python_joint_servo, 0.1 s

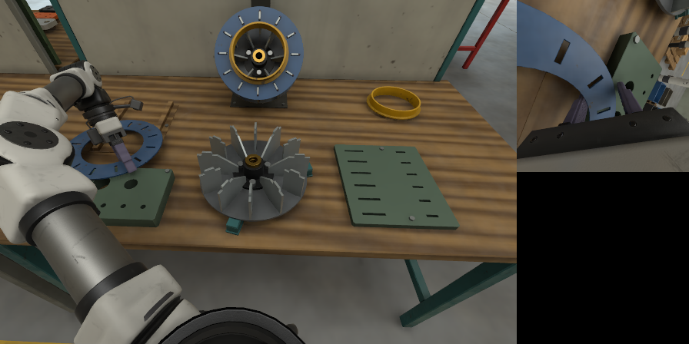R joints -39 108 126 50 40 108 63, 768 182 31, -51 -20 -83, -74 -39 55, 51. Torso joints 549. Base. Camera 247 -21 500, 66 -18 -73, -26 -97 0
arm.servo_j([-0.688, 1.884, 2.202, 0.873, 0.696, 1.881, 1.091])
arm.gripper.move(0.051)
torso.move(0.549)
base.move(0.000, 0.000, 0.000)

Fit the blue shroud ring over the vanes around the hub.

arm.servo_j([-0.686, 1.884, 2.202, 0.873, 0.700, 1.883, 1.098])
arm.gripper.move(0.011)
